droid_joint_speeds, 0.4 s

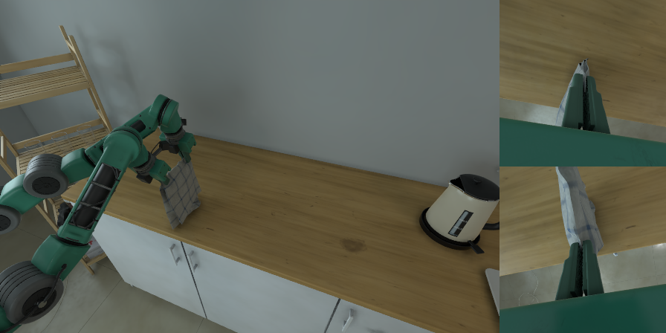R joints -35 52 20 52 139 125 129, 581 194 1067, 30 28 -91, 69 -73 0, 4. L joints 1 51 50 12 124 131 -8, 676 283 1062, 16 15 -98, 68 -73 0, 4. Torso joints 234. Base. Camera 580 -512 1655, 31 71 -63, 91 -42 -3

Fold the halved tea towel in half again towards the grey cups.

[-0.07, -0.10, 0.07, 0.03, -0.03, 0.00, 0.06, 1.00, 0.05, -0.25, 0.17, 0.12, -0.07, 0.11, -0.13, 1.00, -0.005, 0.000, 0.000, 0.000]
